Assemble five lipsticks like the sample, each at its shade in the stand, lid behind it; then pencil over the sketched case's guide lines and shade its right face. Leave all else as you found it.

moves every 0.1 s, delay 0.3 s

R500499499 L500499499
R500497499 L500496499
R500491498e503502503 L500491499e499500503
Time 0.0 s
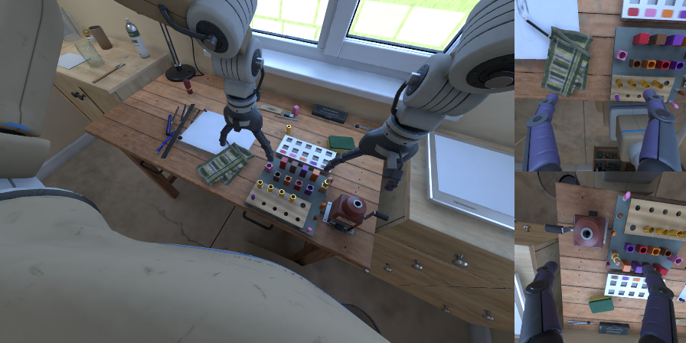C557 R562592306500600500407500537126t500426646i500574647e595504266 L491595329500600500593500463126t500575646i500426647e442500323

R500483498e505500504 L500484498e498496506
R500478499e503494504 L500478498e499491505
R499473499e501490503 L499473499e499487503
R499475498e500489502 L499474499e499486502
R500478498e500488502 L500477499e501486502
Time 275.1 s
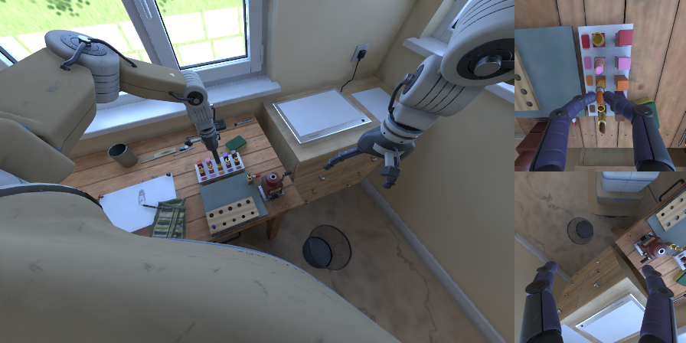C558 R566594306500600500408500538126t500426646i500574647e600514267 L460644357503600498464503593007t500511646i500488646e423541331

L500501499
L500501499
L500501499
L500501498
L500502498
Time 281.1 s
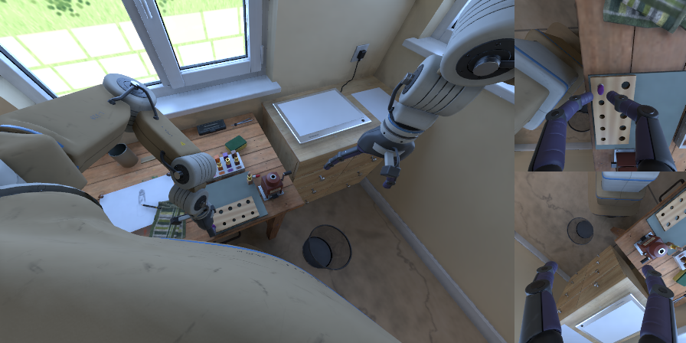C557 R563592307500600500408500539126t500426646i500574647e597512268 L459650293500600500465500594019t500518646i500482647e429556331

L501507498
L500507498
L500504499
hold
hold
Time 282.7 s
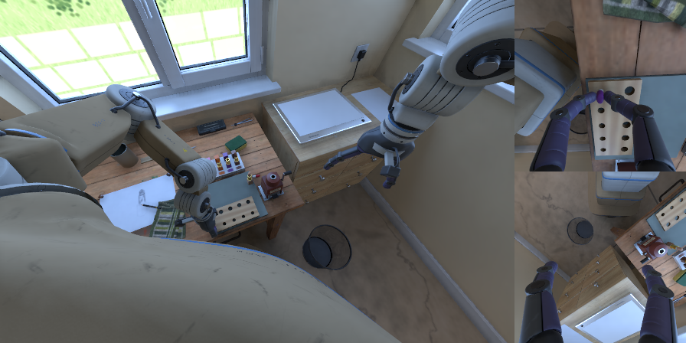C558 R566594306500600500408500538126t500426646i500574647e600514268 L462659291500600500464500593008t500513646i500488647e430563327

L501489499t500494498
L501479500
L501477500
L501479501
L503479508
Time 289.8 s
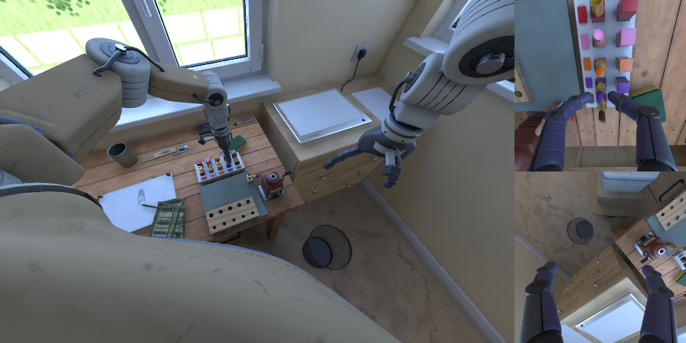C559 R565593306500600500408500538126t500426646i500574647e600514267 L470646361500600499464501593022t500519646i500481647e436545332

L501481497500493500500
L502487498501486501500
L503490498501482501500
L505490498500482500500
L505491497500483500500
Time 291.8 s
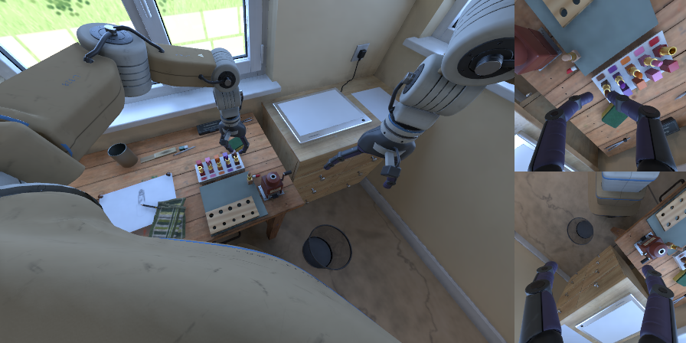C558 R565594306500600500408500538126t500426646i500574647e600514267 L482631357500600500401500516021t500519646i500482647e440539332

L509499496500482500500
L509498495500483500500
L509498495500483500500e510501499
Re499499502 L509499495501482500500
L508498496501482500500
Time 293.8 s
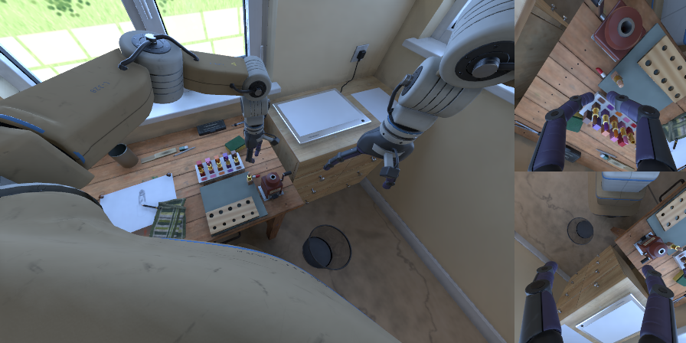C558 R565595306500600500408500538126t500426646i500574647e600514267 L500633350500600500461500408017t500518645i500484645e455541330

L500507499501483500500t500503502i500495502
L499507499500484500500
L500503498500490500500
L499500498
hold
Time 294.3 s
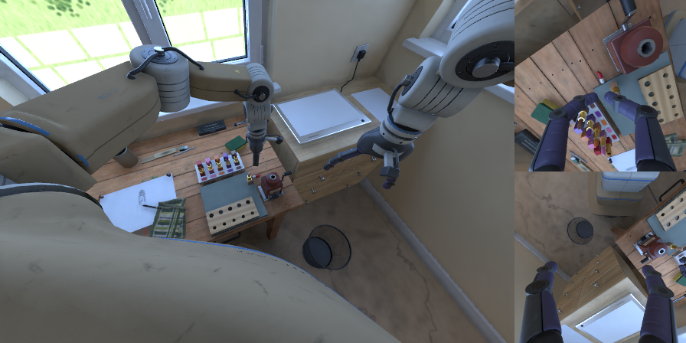C558 R565594306500600500408500538126t500426646i500574647e600514267 L502637349500600500494500400010t500515645i500488645e457546329

Li500499500
hold
hold
L500507499
L501516499500501500500
L501519499500502500500
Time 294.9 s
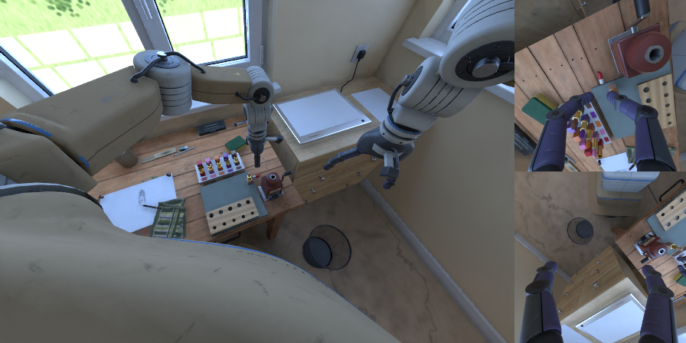C558 R565594306500600500408500538126t500426646i500574647e600514267 L502638349500600500503500400019t500518646i500483647e457547328

L500517499501502499500
L500515499
L499513498
L499512498500500500500
L498512498
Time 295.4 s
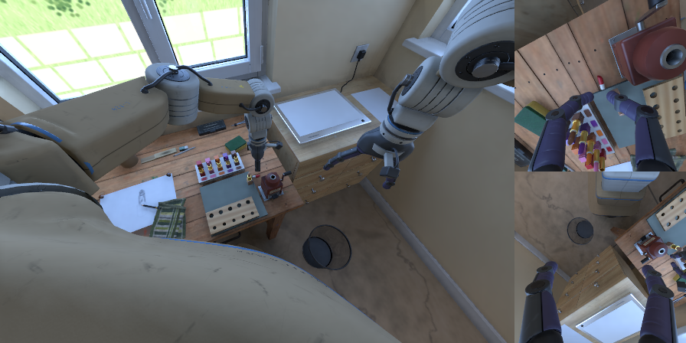C558 R565594306500600500408500538126t500426646i500574647e600514267 L502647349500600500501500400019t500518646i500482647e460552327

L499506499
L499501498
hold
hold
hold
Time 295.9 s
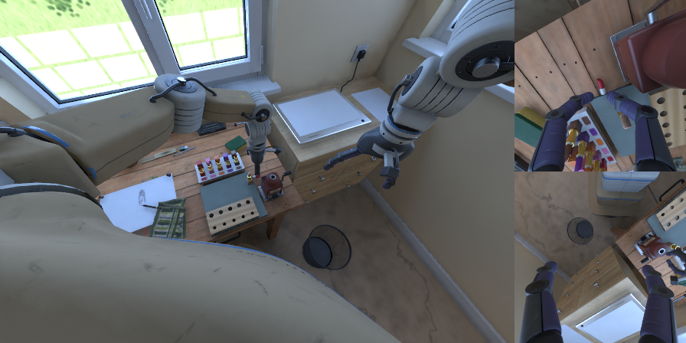C558 R565594306500600500408500538126t500426646i500574647e600514267 L502653350500600500500500400019t500518646i500482647e462556325

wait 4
L499500498
L499502498
L499504498
L499504499
L499504499
L500504498
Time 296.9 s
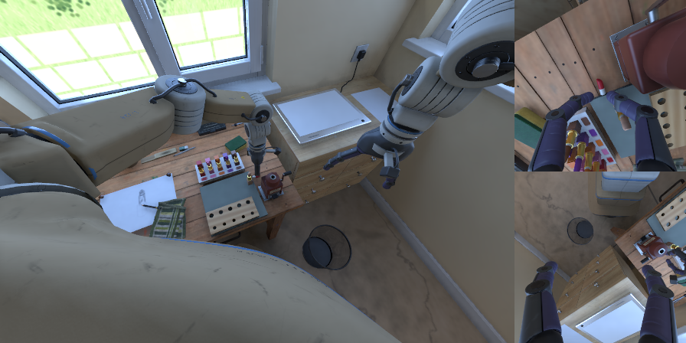C558 R565594306500600500408500538126t500426646i500574647e600514267 L502653349500600500500500400019t500518646i500482647e462557325

L500504498
L499504498
L499504498
L499504498
L499504499
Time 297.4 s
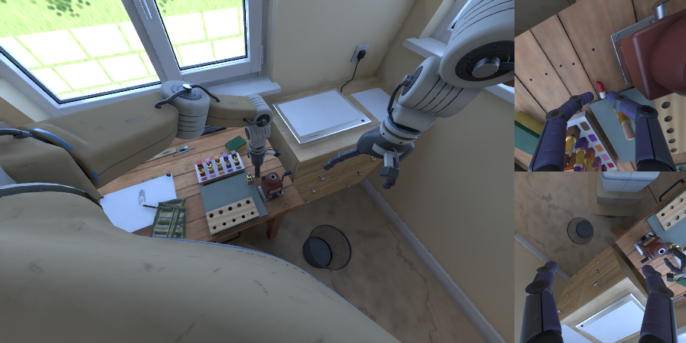C558 R565594306500600500408500538126t500426646i500574647e600514267 L502657349500600500500500400019t500518646i500482647e464559323

L499504499
L499504498
L499502498
hold
hold
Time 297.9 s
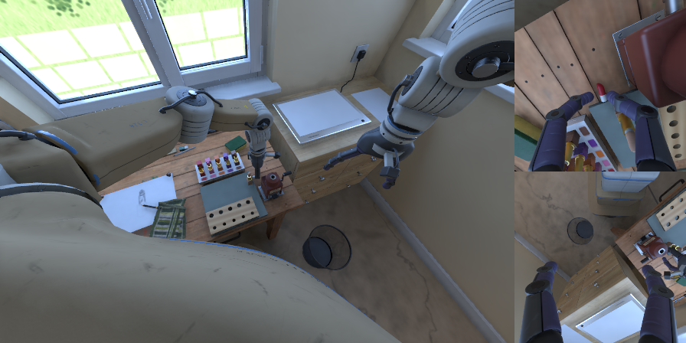C558 R565594306500600500408500538126t500426646i500574647e600514267 L502660350500600500501500400019t500518646i500482647e465561322

L499498498
L499500498
L499501498
L499501498
L499501497
L499502497
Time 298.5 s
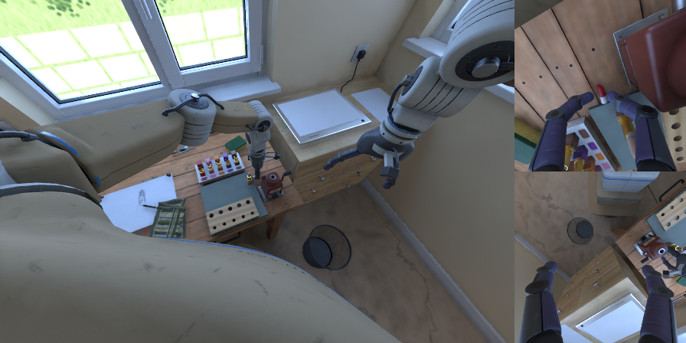C558 R565594306500600500408500538126t500426646i500574647e600514267 L502661350500600500501500400019t500518646i500482647e466562321

L499502498
L499501498
L498501497
L498501497
L499500498
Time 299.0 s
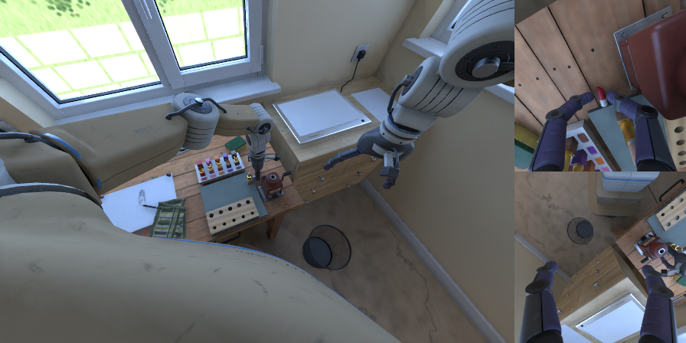C558 R565594306500600500408500538126t500426646i500574647e600514267 L502663350500600500501500400019t500518646i500482647e468563319

L499500498
L499501498
L498501498
L499498498
hold
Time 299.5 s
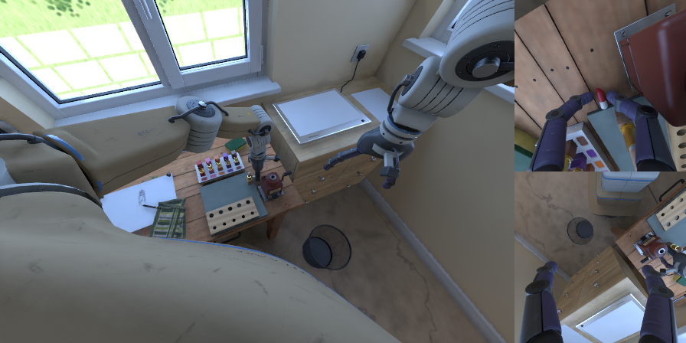C558 R565594306500600500408500538126t500426646i500574647e600514267 L502665349500600500500500400019t500518646i500482647e469564318

hold
L498498497
Lt500500499
hold
hold
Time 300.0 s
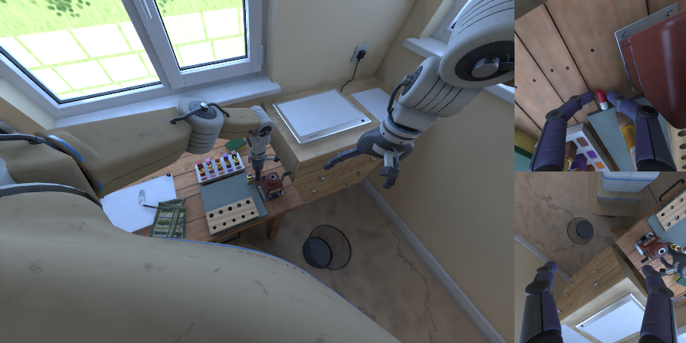C558 R565595306500600500408500538126t500426646i500574647e600514268 L502665350500600500500500400019t500518646i500483647e470564318

hold
Lt500500501
L498499498
Lt500496500i500505500
Lt500495500
Lt500495500i500505500
Lt500495500i500505500
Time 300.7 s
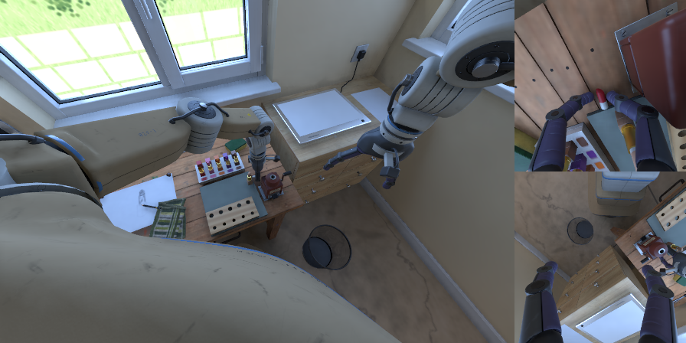C558 R565594306500600500408500538126t500426646i500574647e600514268 L502665350500600500500500400019t500518646i500483647e469564318

Lt500495500i500505500
Lt500497500i500501500
Lt500497499i500505498
Lt500495497i500509496
hold
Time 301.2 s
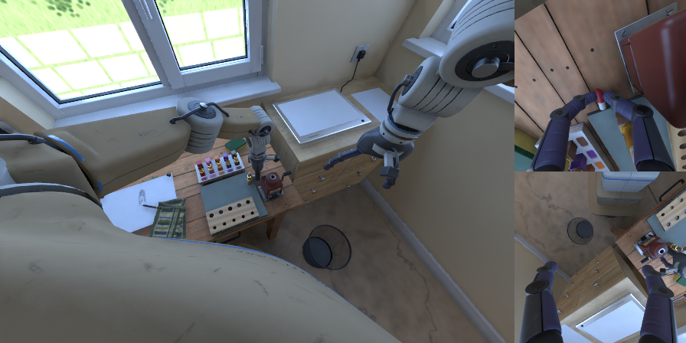C557 R562592307500600500408500539126t500426646i500574647e596512268 L500663351500600500500500400008t500512647i500488647e466562320

Lt500494497i500510496
Li500509497
L499497498t500494498
hold
L498496498
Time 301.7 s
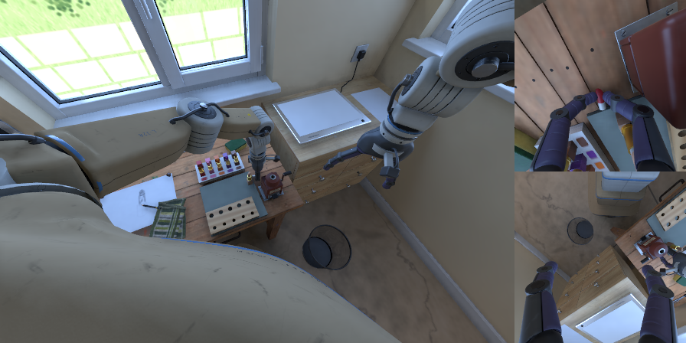C557 R562592307500600500408500539126t500426646i500574647e596512268 L500663351500600500500500400006t500512646i500489646e466562320

L498495498
hold
L499496498
L499496498
L498496498
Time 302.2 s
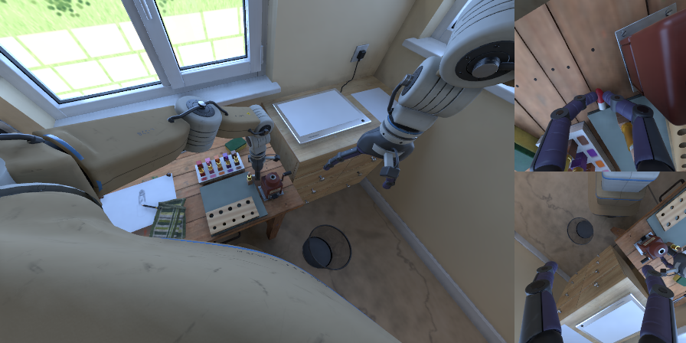C558 R565594306500600500408500538126t500426646i500574647e600514267 L502664350500600500501500400006t500512646i500489647e469564319

hold
hold
L499498497
hold
hold
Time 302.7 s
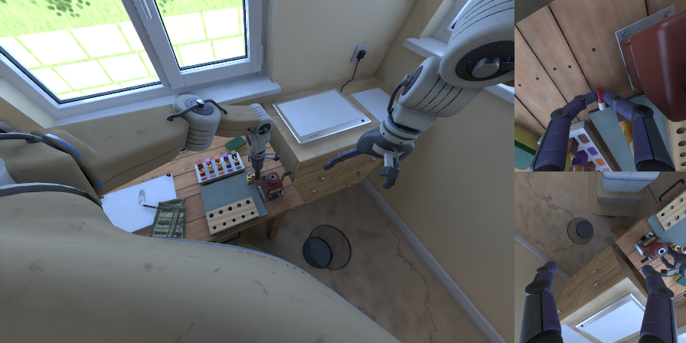C558 R565594306500600500408500538126t500426646i500574647e600514267 L502664350500600500501500400006t500512646i500489647e468563319

hold
hold
L498498497
L498497497
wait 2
L498498498
hold
L498497498
L498494498
L498490499
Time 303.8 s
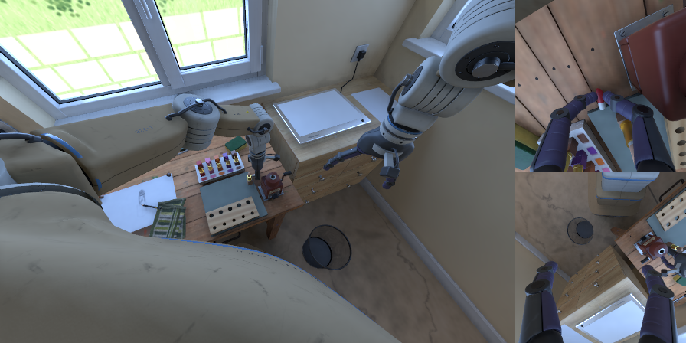C558 R565594306500600500408500538126t500426646i500574647e600514268 L502663350500600500501500400006t500512646i500489647e468563319

L498489499
L498487499
L497480499
L498475498
L498474498
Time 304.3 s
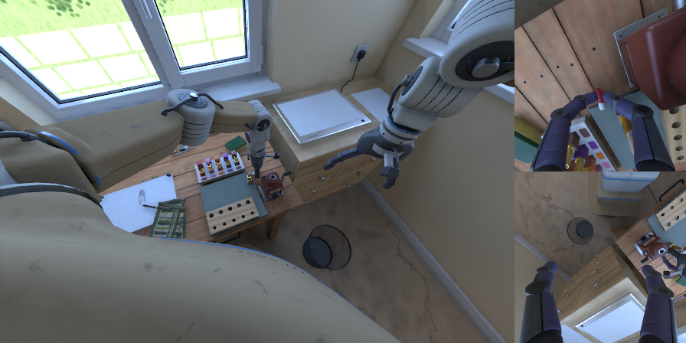C558 R565594306500600500408500538126t500426646i500574647e600514267 L502661350500600500500500400006t500512646i500489647e466562321

L499475498
L500474499
L499474498
L498474498
L498479498
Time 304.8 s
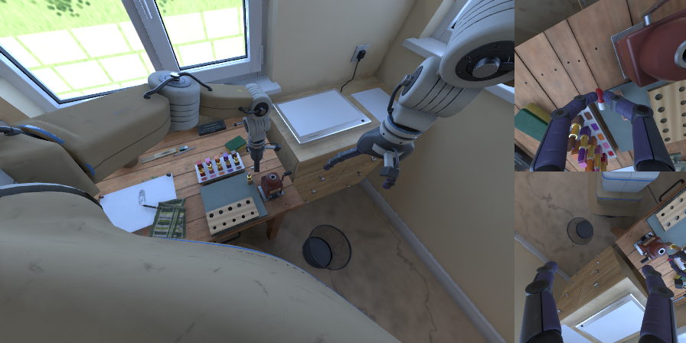C558 R565594306500600500408500538126t500426646i500574647e600514267 L501648350500600500500500400006t500512646i500489647e460555326

L499488498
hold
Lt500497499
Lt500500502i500500502
Lt500498502i500501502
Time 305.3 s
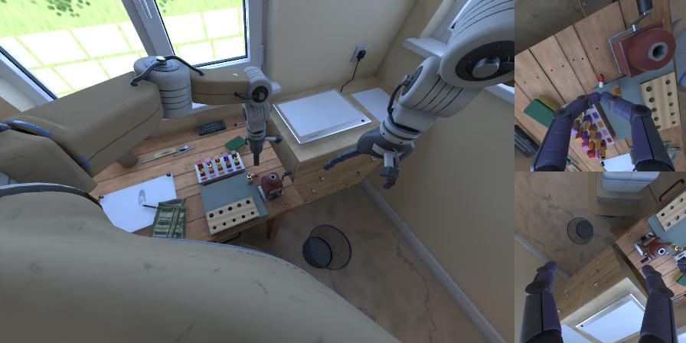C558 R565594306500600500408500538126t500426646i500574647e600514267 L501638350500600500501500400000t500508645i500494645e457549328

Lt500497501i500502501
Lt500497499i500504499
Lt500493497i500510496
hold
hold
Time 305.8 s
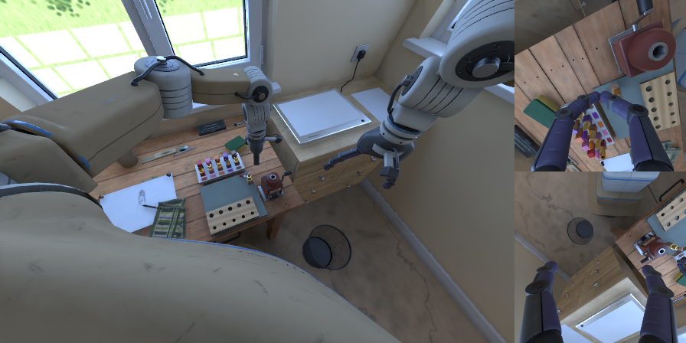C558 R565594306500600500408500538126t500426646i500574647e600514267 L501639350500600500501500400000t500507647i500493647e457549328

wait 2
Lt500497499i500506498
Lt500512503i500488504
Lt500539507i500470506
Lt500556502i500446503
Lt500547499i500443497
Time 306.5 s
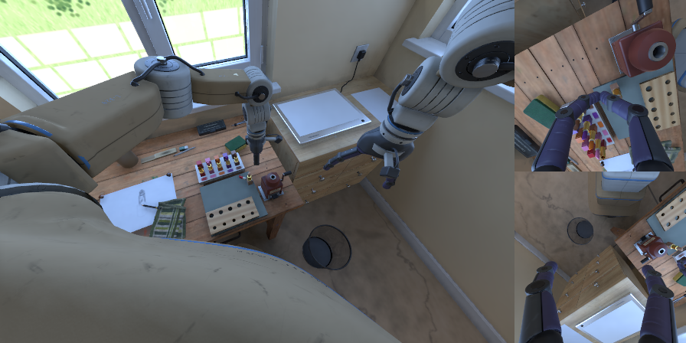C558 R565594306500600500408500538126t500426646i500574647e600514267 L501639350500600500501500400000t500507647i500494647e457549328

Lt500532494i500460494
Lt500516495i500478494
Lt500509497
Lt500504498
L499495498500504500500t500495499i500503499
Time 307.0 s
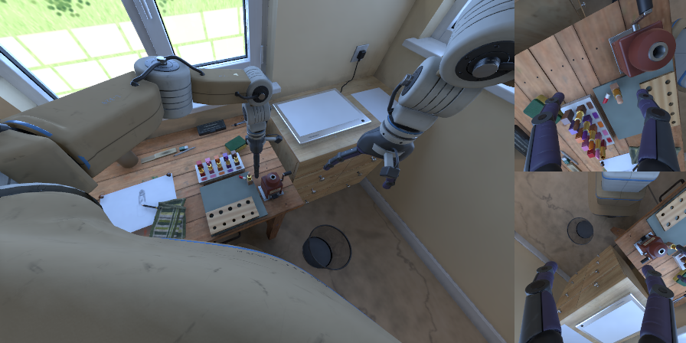C558 R565594306500600500408500538126t500426646i500574647e600514267 L501639350500600500501500400120t500569649i500432649e457549328

L498489498500512500500t500495500
L496485498500518500500t500488500i500511500
L496486498500520500500t500498500i500503501e497486503
L496489498500519500500t500495501i500507502e499482502
L496491498500519500500t500495500i500508500
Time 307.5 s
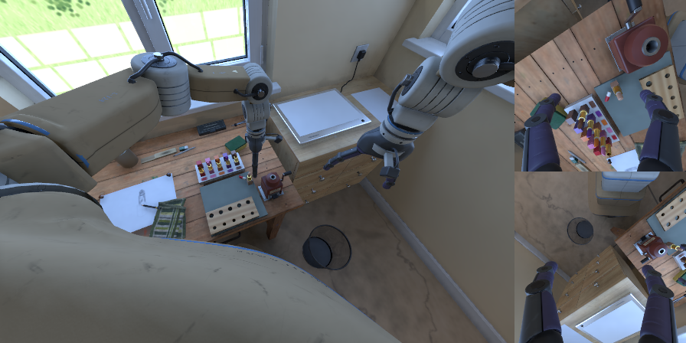C558 R565594306500600500408500538126t500426646i500574647e600514267 L501636350500600500489500401122t500569646i500431647e456548329

L496494498500520500500t500491499i500509499e500488500
L496498497500520500500t500492499i500508498
L496498498500520500500t500493499i500509499
L496498497500519500500t500494500i500511500
L496498497500519500500t500494500i500512497
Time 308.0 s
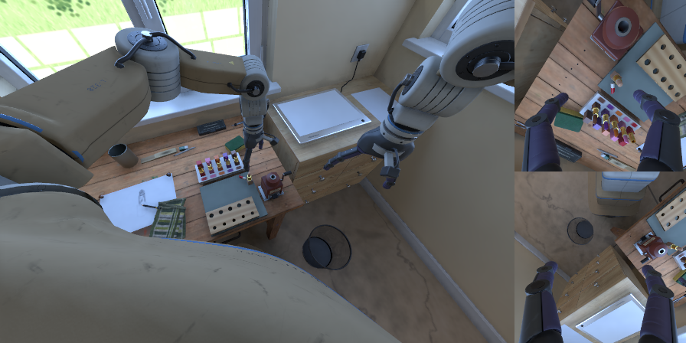C558 R565594306500600500408500538126t500426646i500574647e600514267 L499632350500600500457500410101t500560647i500442648e454540330

L496498497500520500500t500493500i500510495
L496499498500519500500t500493499i500512488
L496499498500519500500t500493496i500505493
L497498498500519500500t500492493i500509489
L497498498500520500500t500492491i500504494
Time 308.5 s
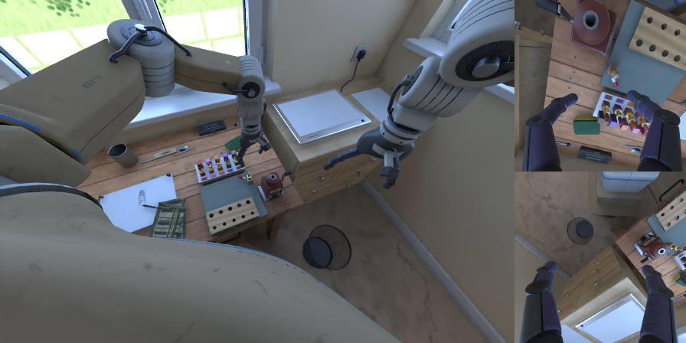C558 R565594306500600500408500538126t500426646i500574647e600514267 L497632349500600500424500435072t500548646i500459643e452538331

L496499498500520500500t500488488i500510495e503494500
L496499497500519500500t500490491i500503498
L497499497500519500500t500493494i500511499
L496500498500519500500t500496498i500505500
L496498499501520500500t500496500i500505500
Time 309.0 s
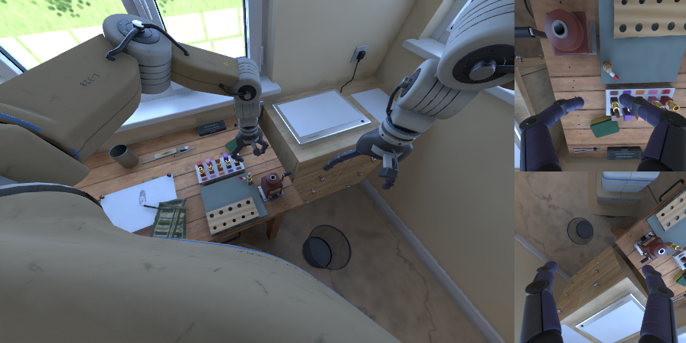C558 R559596307500600500407500536126t500426646i500574647e594516269 L488634349501600500406500465045t500533634i500471631e445538330

L497498498501519500500t500496500i500504500
L497498498500519500500t500494500
L496498498500519500500t500496499i500502499
L496499498500520500500t500496499i500503498
L496499498500520500500t500502500i500501500
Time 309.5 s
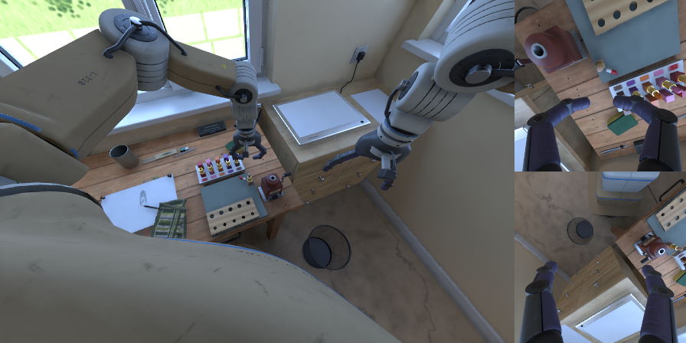C558 R559598307500600500407500536126t500426646i500574647e595517270 L487635348501600500400501501029t500525630i500479631e444536330

L496498498500519500500t500500499i500504499
L497498498500519500500t500498500i500499501
L497499498500519500500t500497500i500502500
L497500498500519500500t500498501i500498501
L496501498500519500500
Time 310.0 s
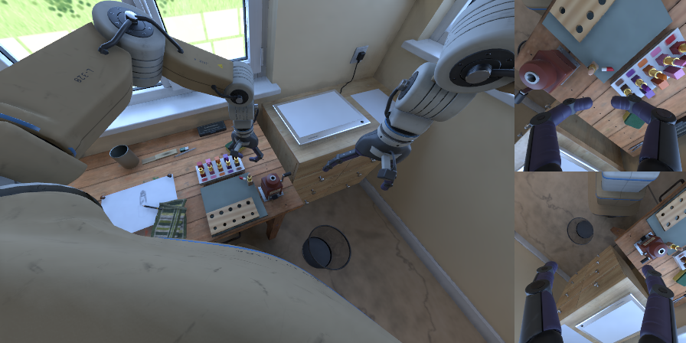C558 R559598307500600500407500536126t500426646i500574647e595517270 L485635348501600500407501537023t500522629i500483630e442534330

L496501498501520500500
L496501498501519500500
L496501498500519500500
L496501498500519501500e498507500
L497501497500520501500
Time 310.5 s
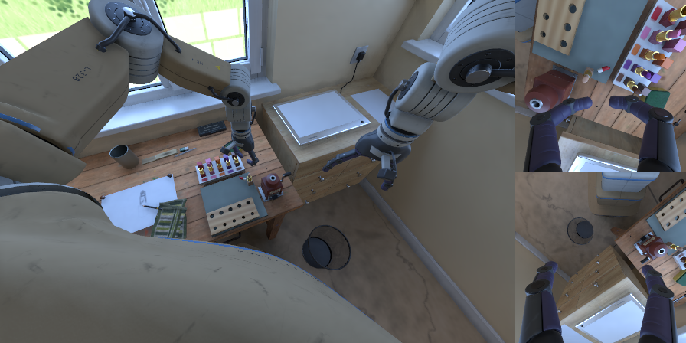C558 R559598307500600500407500536126t500426646i500574647e595517270 L483636347501600500424500565022t500520630i500481630e442533330

L497501497500519500500
L497500498500519500500
L497502498500520500500e498506501
L497502498500519500500
L496502498500519500500
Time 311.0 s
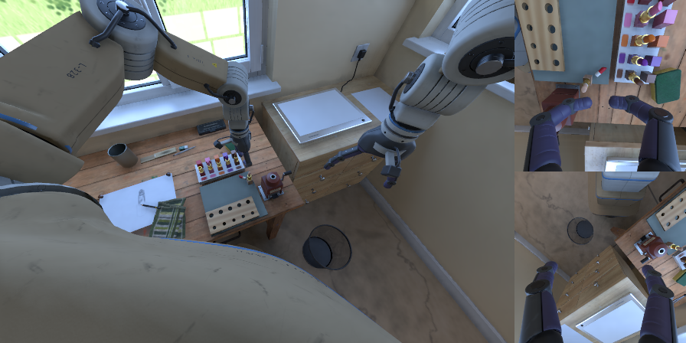C559 R565594306500600500408500538126t500426646i500574647e600514267 L488634347500600500458500591022t500520630i500481630e447530331

L497500498500519500500
L497501498500520500500e498505501
L497501498501520500500
L496502498501519500500
L497501499500519500500e499505500
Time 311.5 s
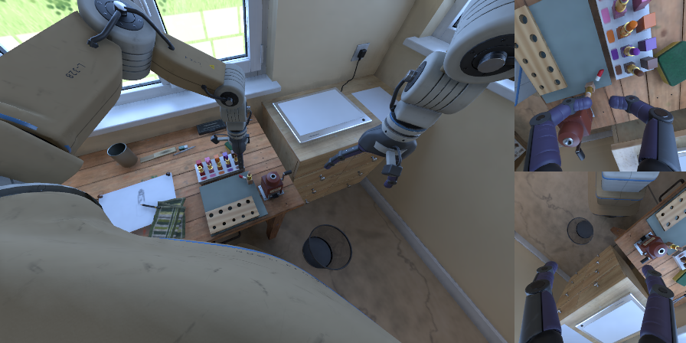C558 R565593306500600500408500538126t500426646i500574647e600513267 L486634347500600500494500600022t500520630i500481630e446530331

Re499498502 L496501498500519500500
L496502498500520500500e499504501
L498500498500515500500
L498502497
hold
